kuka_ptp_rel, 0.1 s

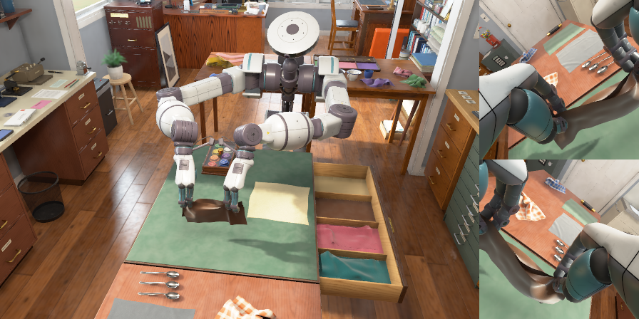R joints 122 46 -78 76 70 -64 25, 967 -320 978, 4 -1 -100, 99 11 4, 0, tips 19 51 152, 25 70 154, 6 68 154. L joints 125 6 -82 63 54 -73 54, 966 -157 980, 6 0 -100, -99 9 -6, 0, tips 23 -51 151, 33 -70 154, 7 -71 154. Torso joints 325. Base. Camera 1984 12 1849, -83 -12 -55, -14 99 0

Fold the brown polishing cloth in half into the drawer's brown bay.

R: PTP_REL {A1 0.10, A2 -0.20, A3 -0.23, A4 1.70, A5 -0.82, A6 -0.60, A7 2.02}
L: PTP_REL {A1 -0.12, A2 2.26, A3 0.07, A4 3.04, A5 -0.16, A6 -0.31, A7 0.47}
